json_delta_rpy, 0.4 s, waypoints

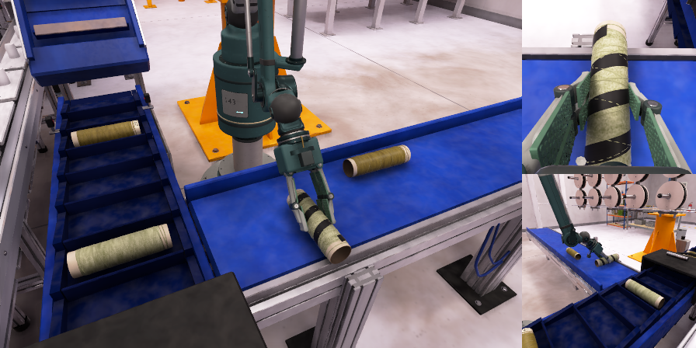R 712 498 44, 48 46 -75, 69 -72 0, 60. Camera 1336 577 684, -73 -27 -62, -36 93 1

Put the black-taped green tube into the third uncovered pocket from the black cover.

{"arm": {"position": {"x": 0.0, "y": 0.0, "z": 30.0}, "rotation": {"roll": 0.0, "pitch": -0.2, "yaw": 0.0}, "grip": 0.30}}
